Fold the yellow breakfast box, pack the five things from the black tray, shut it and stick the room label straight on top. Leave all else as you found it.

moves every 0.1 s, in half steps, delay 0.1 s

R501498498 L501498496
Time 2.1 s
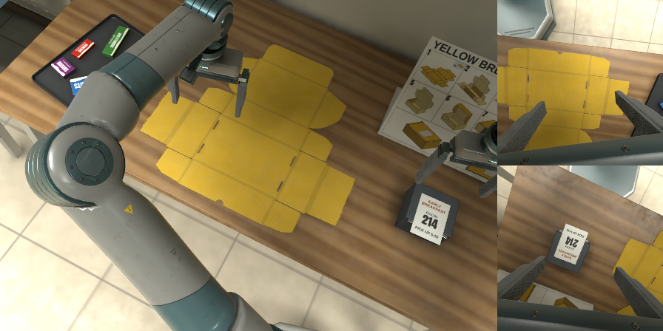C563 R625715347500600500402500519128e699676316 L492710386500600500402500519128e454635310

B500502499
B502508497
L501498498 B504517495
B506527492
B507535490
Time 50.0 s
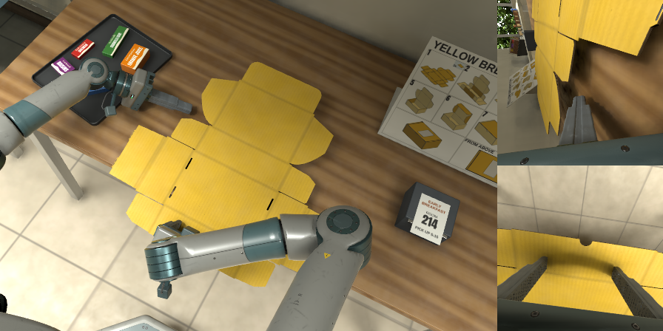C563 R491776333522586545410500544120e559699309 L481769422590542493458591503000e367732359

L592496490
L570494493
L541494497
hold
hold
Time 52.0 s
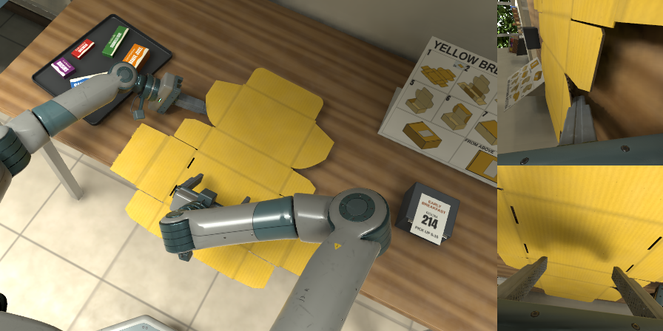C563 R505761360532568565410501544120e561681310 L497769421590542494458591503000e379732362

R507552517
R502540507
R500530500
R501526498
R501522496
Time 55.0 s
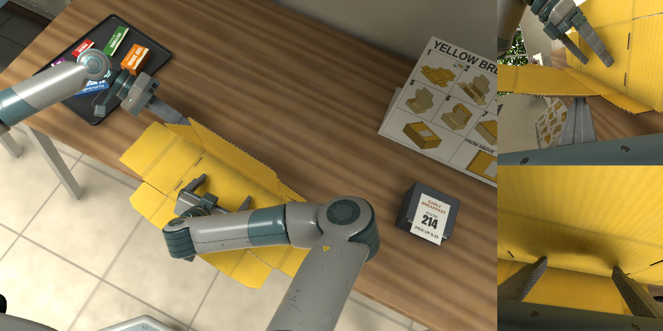C563 R506770364534563570410500544120e559690310 L483740386584543466461590516000e357722361

L486508466
L490506474
L494504481
hold
hold
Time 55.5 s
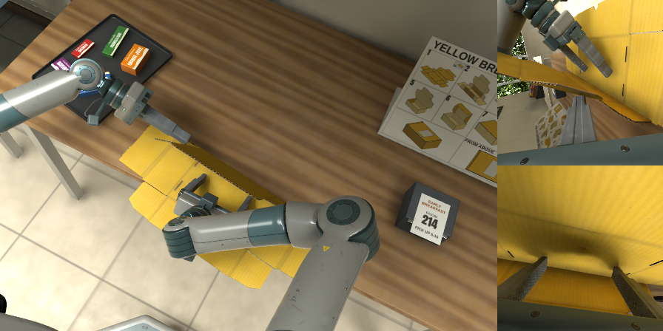C563 R506770364534563570410500544120e559690310 L481742382584542466461591516000e353722359

hold
hold
L506494506
L513490519
L519488538e535492522
L527490553
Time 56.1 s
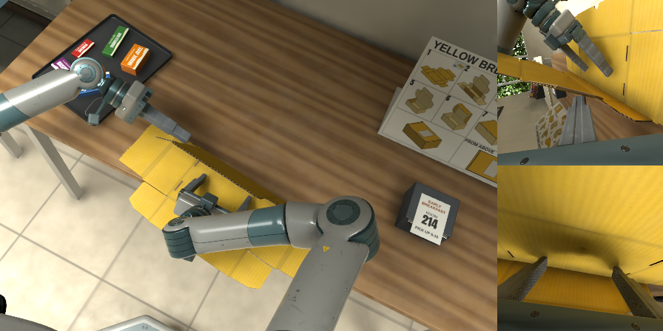C563 R506770364534563570410500544120e559690310 L482741383584542466461591516000e354722359

L534496564
L540500572
L542508571500498500500
L542514566500496500500
L536516558502492501500
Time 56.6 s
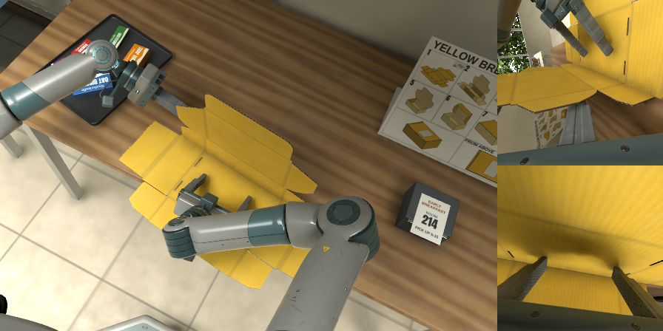C563 R506770364534563570410500544120e559690310 L488741396584542465461591516000e366721364

L528516549502488501500
L519514531
L511508518
L506502506
hold
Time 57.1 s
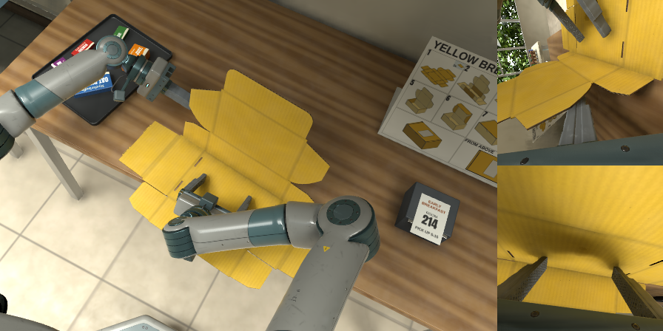C563 R506770364534563570410500544120e559690310 L493744404586542470460591514000e373722366

hold
hold
hold
R502500492
R502490486498502499500
R500484466500508494500e479496512
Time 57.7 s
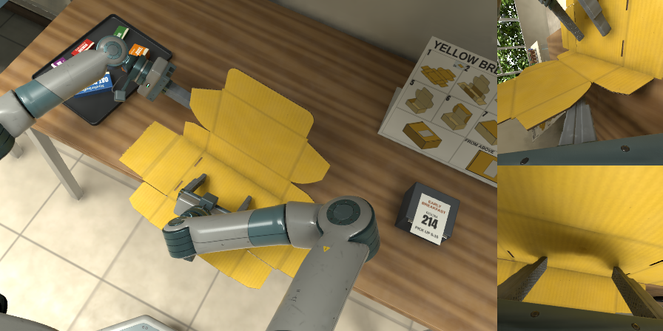C563 R506770364534563569410500544120e559690310 L493744404586542470460591514000e373722366

R496482448502516486500e451494528
R494488448508518490500e441492533
R492498460511518497500e444492530
R497512478e462492521
R501520490507508504500e472494514 L502496494
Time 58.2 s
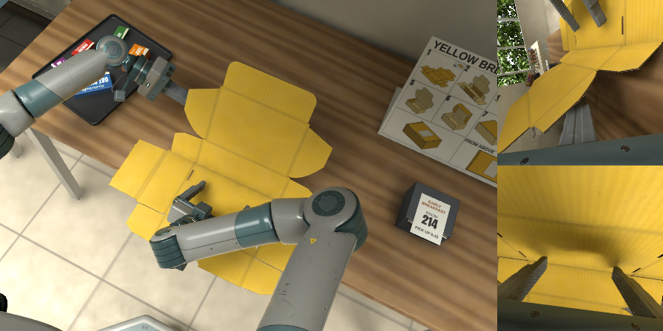C563 R505769356543559568415502552120e550689315 L493744404586542470460591514000e373722366

L501488484500508500500
L500478468500516500500
L496474448500522500500e508486507
L491476432500522500500
L488484420499520502500
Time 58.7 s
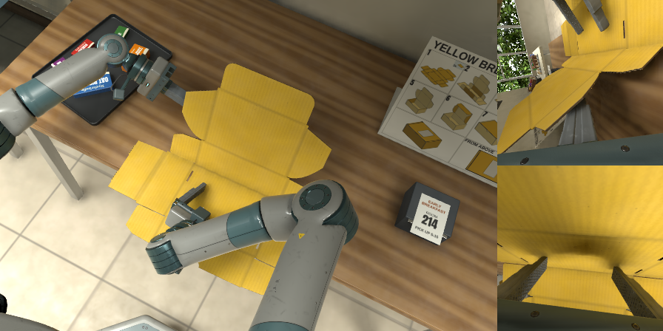C563 R505770356544558569416500554120e548688316 L492741399583542464462591517000e373720367

L486494413499516502500
L484502415
L480510418500506500500
L472516424
L467522428
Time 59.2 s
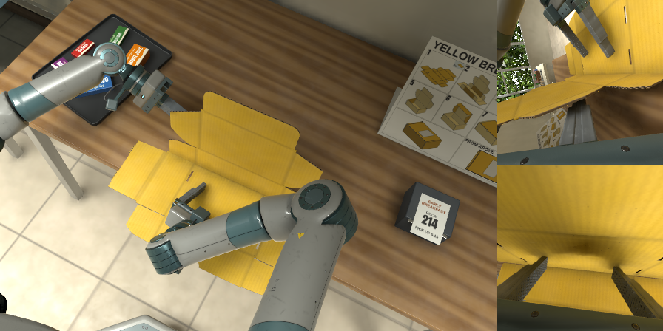C563 R505770356544558569416500554120e548688317 L489741384580543457462590520000e365723363

L467528434
L469530441
L476530450e464510480
L481528462
L486524470
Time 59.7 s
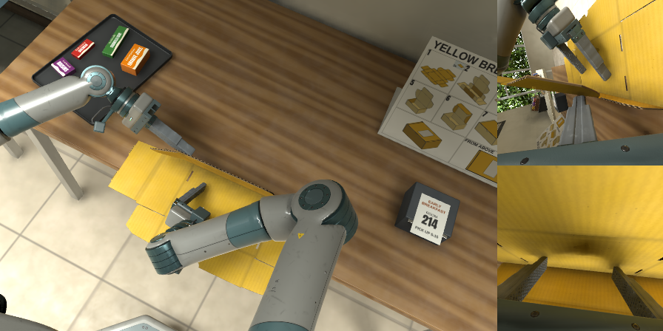C563 R505770356544558569416500554120e548688316 L483746373580542457463591520000e356725358

L488522477
hold
L495512488
hold
L498506493
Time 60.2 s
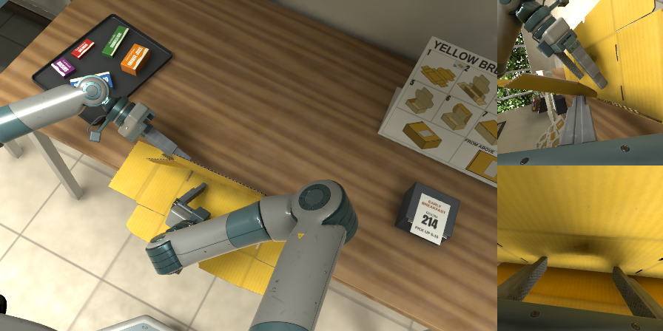C563 R505770356544558569416500554120e548688316 L482749370580542458463591520000e354726357

hold
L500504494
L501502496
L506496502
L511488510
L521476526
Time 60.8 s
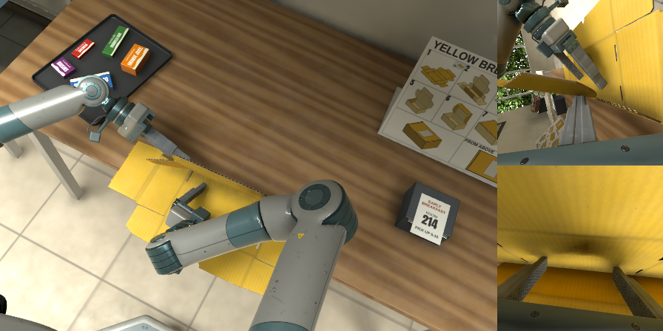C563 R505770356544558569416500554120e548688317 L482748371580542457463591520000e354726357

L531464540
L543458554
L550458567
L544464579
L535474587500498500500
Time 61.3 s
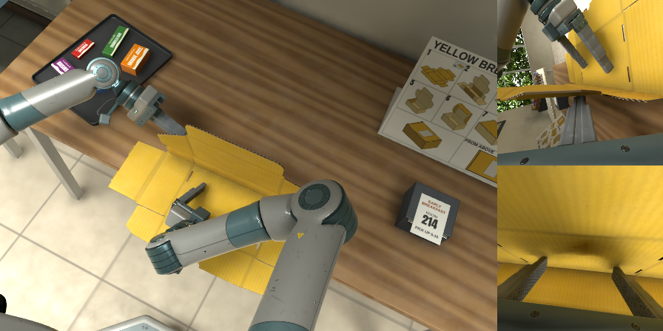C563 R505770356544557569416500554120e548688317 L489742381580542456463591520000e365723363

L527486597500492500500
L522494600500486500500
L520504595502480501500e543484518
L516510585502480501500
L518514569502482501500
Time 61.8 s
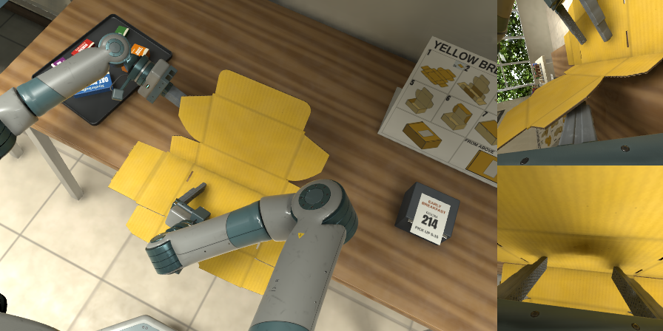C563 R505770356544558569416500554120e548688317 L493741398582542462462591517000e374721367

L517516552
L515512532
hold
hold
L502498501500498500500
